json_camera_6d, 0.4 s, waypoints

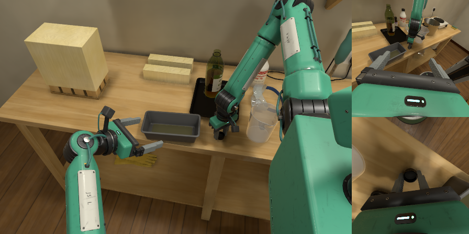R 197 78 1111, 1 67 74, -88 36 -32, 36. L -88 46 767, 72 -15 68, 62 58 -53, 110. Camera 893, -1 -67 -74
{"right": {"position": [0.197, 0.078, 1.111], "rotation": [0.480, 0.650, -0.589, -0.877, 0.361, -0.316], "gripper": 0.036}, "left": {"position": [-0.088, 0.046, 0.767], "rotation": [0.313, -0.804, -0.506, 0.623, 0.576, -0.529], "gripper": 0.110}}

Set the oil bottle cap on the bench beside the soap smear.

{"right": {"position": [0.197, 0.079, 1.111], "rotation": [0.479, 0.648, -0.592, -0.878, 0.360, -0.317], "gripper": 0.063}, "left": {"position": [-0.088, 0.046, 0.768], "rotation": [0.313, -0.804, -0.506, 0.623, 0.576, -0.529], "gripper": 0.110}}
